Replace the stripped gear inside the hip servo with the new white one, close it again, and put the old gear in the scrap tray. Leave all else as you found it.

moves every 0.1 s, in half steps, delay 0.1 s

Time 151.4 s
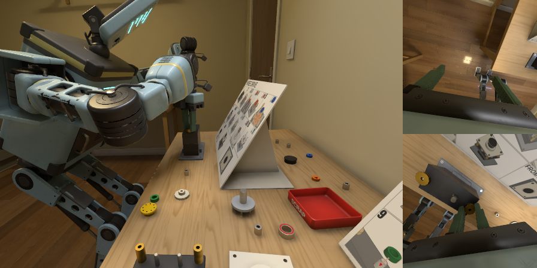C518 R492550411500600502576501435023e462521344 L490517530500600500494500400110e439495579

R500500500502420498500
R500500500502420498500
R500500500500420500500
R500500500500420500500
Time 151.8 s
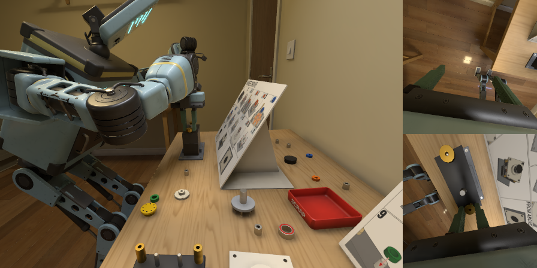C518 R492550411499600502599501489023e462520343 L490517530500600500494500400110e439496579

R500500500500422498500
R500500500500422498500
R500500500500420500500
R500500500502420500500
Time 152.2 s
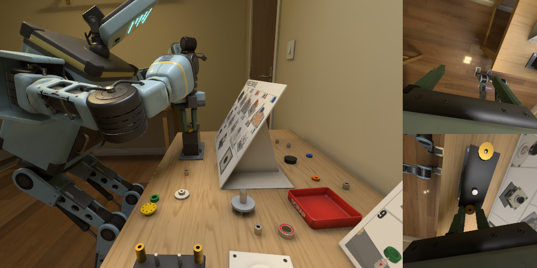C518 R492550411499600502588500547023e462519343 L490517530500600500494500400110e439496579

R500500500502422500500
R500500500500422500500
R500500500500420500500
R500500500500420500500
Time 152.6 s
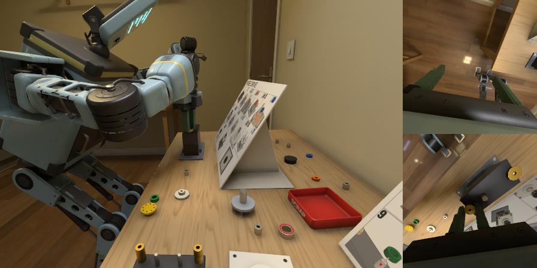C518 R492550411498600501546500589023e463518343 L489517530500600500494500400110e439495579

R500500500500420498500
R500500500500420498500
R500500500502422500500
R500500500502422500500
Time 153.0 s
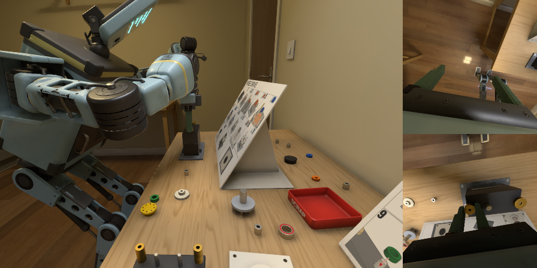C518 R492550411498600500488499599023e463518344 L490517530500600500494500400110e439496579

R500500500500420500500
R500500500500436500500
R500500500500468500500
hold
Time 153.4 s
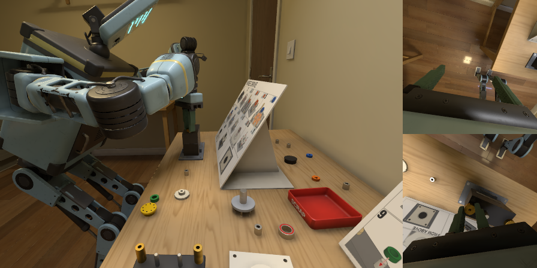C518 R492550411498600500442499581023e463517344 L490517530500600500494500400110e439495579

hold
R500500500500500500500
hold
R500498500e500490498
Re499486496
R500498500
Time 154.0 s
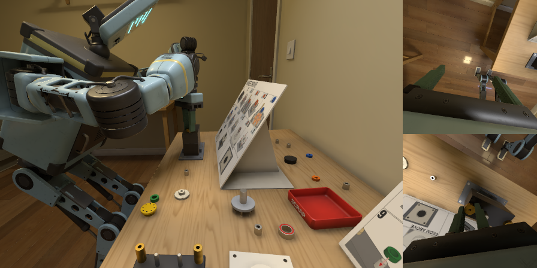C518 R492550411498600500440499580023e463516343 L490517530500600500494500400110e439495579

Re500490498
R500498500
R500498500e499486496
R500498500e501486496
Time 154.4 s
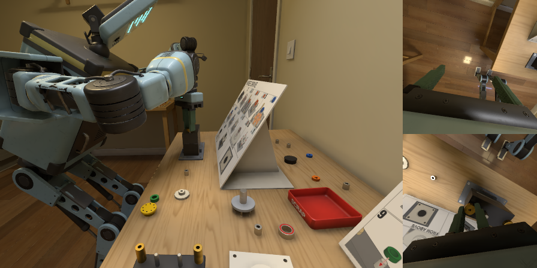C518 R492549411498600500440499580023e463514343 L490517530500600500494500400110e439495579

Re500488498
R500498500
Re500486498
R498500500
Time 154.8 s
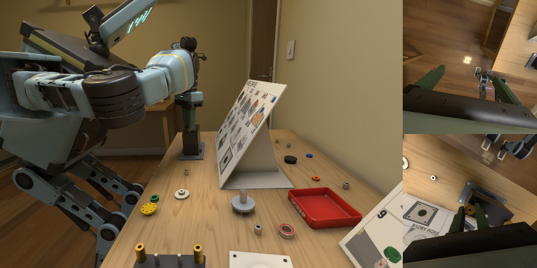C518 R492549411498600500440499580023e463511342 L490517530500600500494500400110e439495579

R500496500
hold
hold
hold
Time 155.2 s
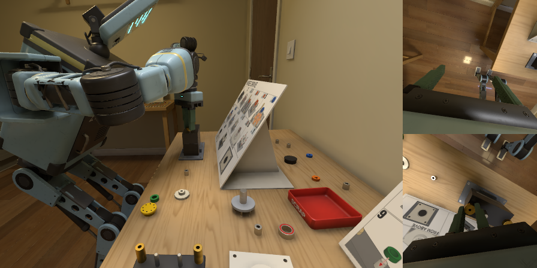C518 R492549411498600500440499580023e463510342 L490517530500600500494500400110e439495579

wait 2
R500496500e500488498
R500492500e499480496
R500490500e500478498
R500490500e500480500
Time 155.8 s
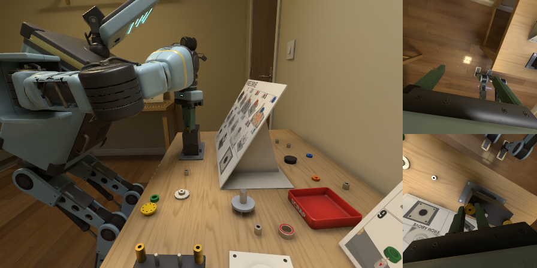C518 R492548411498600500440499580023e463508342 L490517530500600500494500400110e439496579

R500486500e500482500
R498486498
R499486496
R499486492500502500500
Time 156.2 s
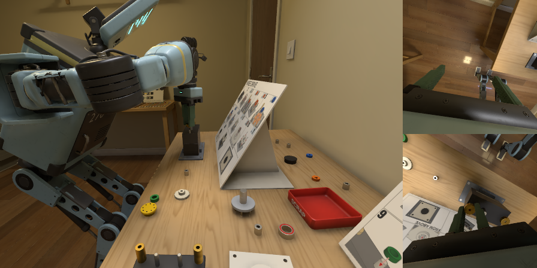C518 R492545411498600500440499580023e462505341 L490517530500600500494500400110e440496578

R497492486500508500500
R494496481500516500500
R494498481500522500500
R494498481500524500500
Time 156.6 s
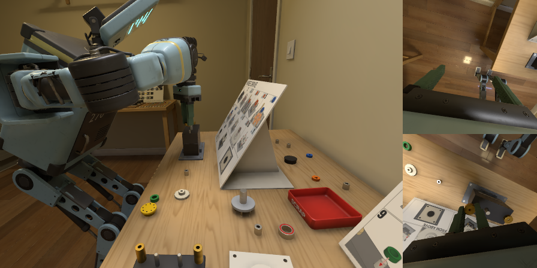C518 R491543407498600500447499585023e461504339 L490517530500600500494500400110e440496578

R494500479500524500500
R494500479500524500500
R494498477500526500500
R493498475500528500500
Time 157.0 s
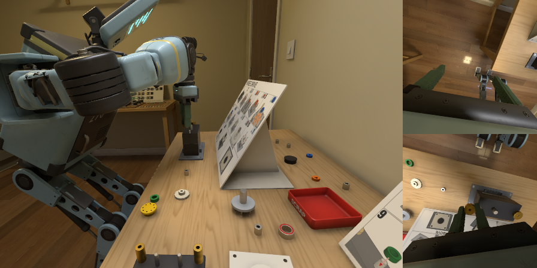C518 R490543403499600501464499593023e459504335 L490517530500600500494500400110e440496578

R493498473498530500500
R491498473498530500500
R491498473500530500500
R491500473500530500500
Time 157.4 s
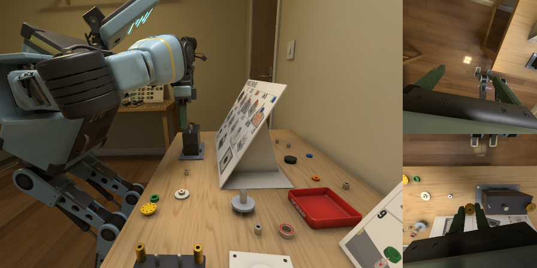C518 R488543397499600500486500599023e455504330 L490517530500600500494500400110e440496578

R490502471500530500500
R490504469500532500500
R488504470500534500500e475496474
R489504472500534500500
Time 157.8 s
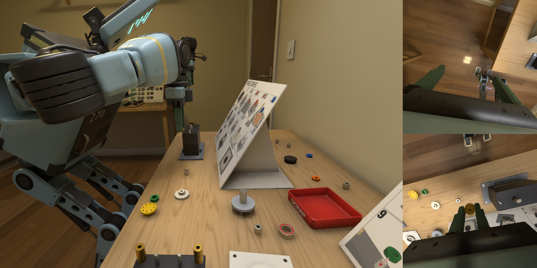C518 R486543391499600501510499599023e451504325 L490517530500600500494500400110e440496578

R489504472500532500500
R489508472498532500500
R488508470498534500500
R486508470500536500500
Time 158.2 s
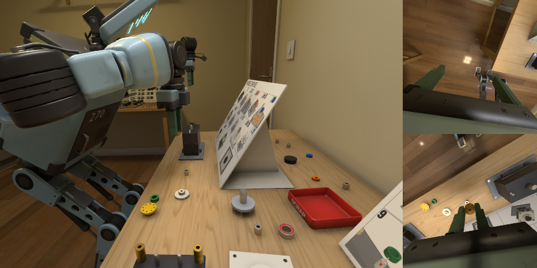C518 R484545384499600500535500594023e446504320 L490517530500600500494500400110e439496579

R487508472500534500500
R489508472500534500500
R489508472500534500500
R489508472500536500500
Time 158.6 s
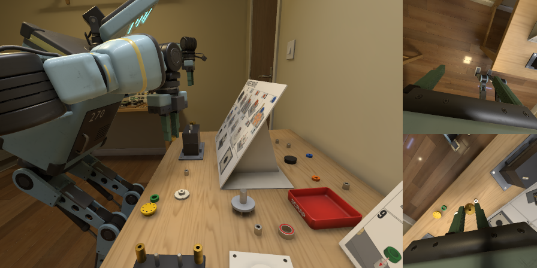C518 R481546378500600500558500581023e440505315 L490517530500600500494500400110e439496579

R489508472500536500500
R486508470500534500500e470496481
R486508470500534500500
R487508472500534500500
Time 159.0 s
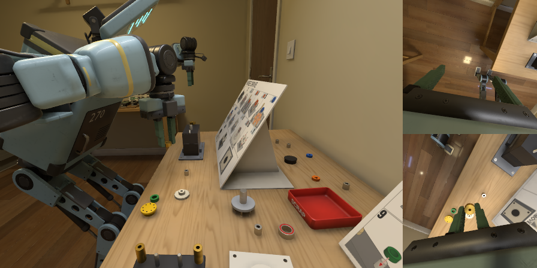C518 R478548371500600501578500563023e434506311 L490517530500600500494500400110e439496579

R487510474500534500500
R489512476498532500500
R489514476498532500500
R489516476500532500500
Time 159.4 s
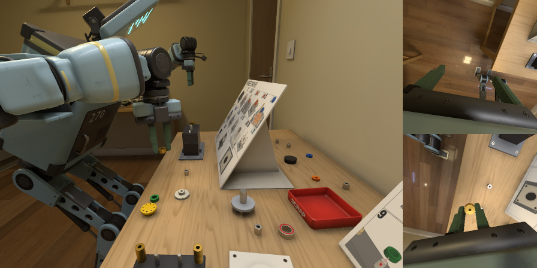C518 R476551366500600500591500542023e428506308 L490517530500600500494500400110e440496578

R490520478500532500500
R492522481500532500500
R493522485500530500500
R495522487500528500500
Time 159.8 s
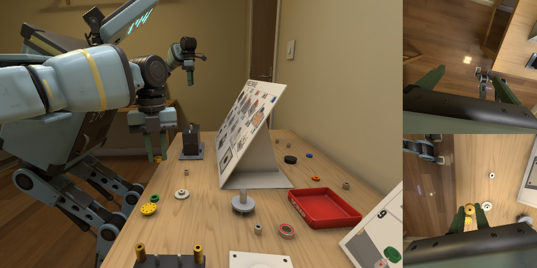C518 R474555361500600500598500518023e422508305 L490517530500600500494500400110e440496578

R496524491500528500500
R497526493500528500500
R497524494500520500500
R497522494500512500500
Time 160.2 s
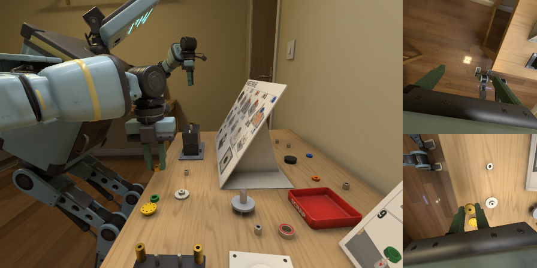C518 R473561359500600500600500498023e420510304 L490517530500600500494500400110e440496578

R497522496
R498522498
R498520500
R500518500
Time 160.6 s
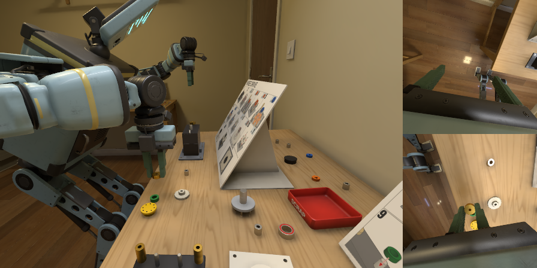C518 R472565359500600500600500494023e418511304 L490517530500600500494500400110e440496578

R502516500
R500516500
R500516500
R500516500
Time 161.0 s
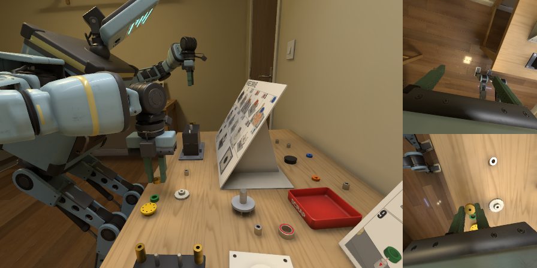C518 R473569359500600500600500494023e418512304 L490517530500600500494500400110e440496578

R500514502
R500512502
R500508500
R500506500
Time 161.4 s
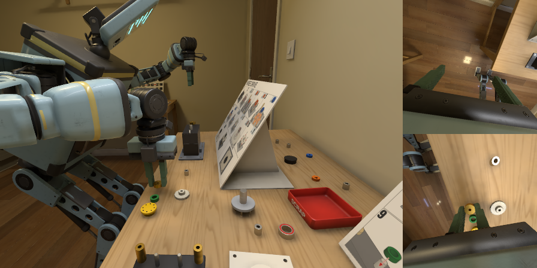C518 R473572359500600500600500494023e419513304 L490517530500600500494500400110e440496578

R500504500
hold
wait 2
R500502500
hold
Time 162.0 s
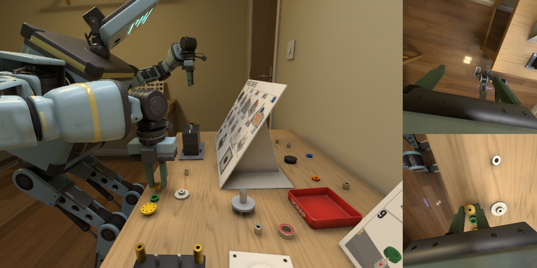C518 R473573359500600500600500494023e419514304 L490517530500600500494500400110e440496578

R500504500
R500506500
R500506500
R500506500
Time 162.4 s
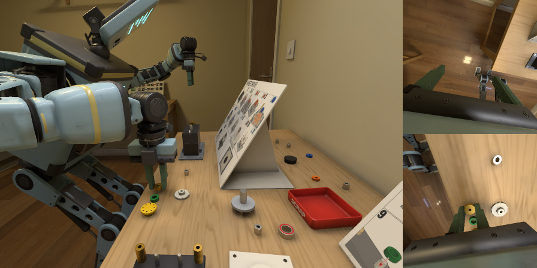C518 R473574359500600500600500494023e419514304 L490517530500600500494500400110e440496578

R500508500
R500510500
R500500500
hold
